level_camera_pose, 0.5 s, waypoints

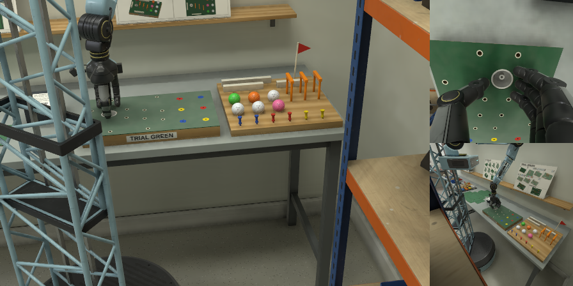R -386 787 1644, 0 100 5, -12 -5 99, 53, tips 0 -37 176, 30 32 178, 0 40 179, -30 32 177. Base. Camera 832, -2 50 87, 100 3 0
R403697661500600505488495599053t500500500i500500500m500500500r500500500 B500500500

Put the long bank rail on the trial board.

R417689668500600505488495599065t500492500i500510501m500503500r500510501
